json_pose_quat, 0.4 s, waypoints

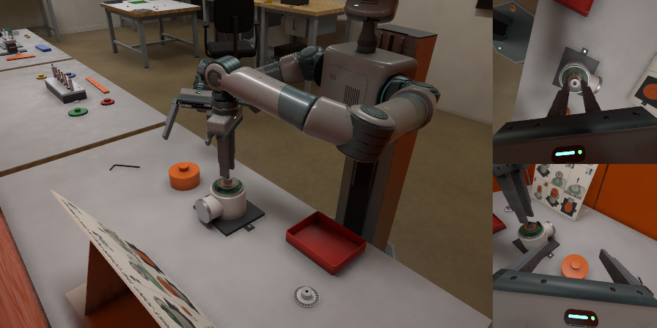R 681 -81 158, 60 58 -55, 69 -72 0, 128. L 649 122 149, 0 0 -100, 75 66 0, 30. Base. Camera 1019 852 665, -43 -73 -52, -86 51 0
{"right": {"position": [0.681, -0.081, 0.158], "rotation": [0.177, -0.817, -0.329, -0.439], "gripper": 0.128}, "left": {"position": [0.649, 0.122, 0.149], "rotation": [0.000, -0.410, -0.912, 0.001], "gripper": 0.030}, "base": [0.000, 0.000, 0.000]}

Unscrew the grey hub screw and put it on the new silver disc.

{"right": {"position": [0.680, -0.081, 0.158]}, "left": {"position": [0.648, 0.123, 0.137], "gripper": 0.016}}
